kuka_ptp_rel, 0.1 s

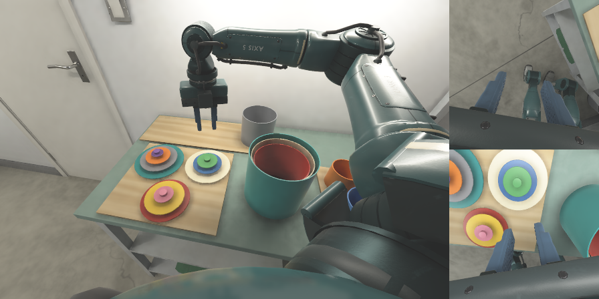R joints 107 50 -99 97 -79 93 -107, 476 -250 236, 0 0 -100, -44 -90 0, 30. L joints 107 59 -89 107 -76 103 -130, 421 274 282, 0 0 -100, 0 -100 0, 50. Torso joints 372. Base. Head -35 42. Camera 98 -48 526, 61 -43 -67, -57 -82 0

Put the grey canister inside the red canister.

R: PTP_REL {A1 -0.34, A2 1.60, A3 -0.25, A4 -1.08, A5 -0.63, A6 0.03, A7 -0.16}
R: GRIP(69.8)
L: PTP_REL {A1 0.04, A2 -0.10, A3 0.01, A4 0.03, A5 0.02, A6 0.03, A7 0.12}
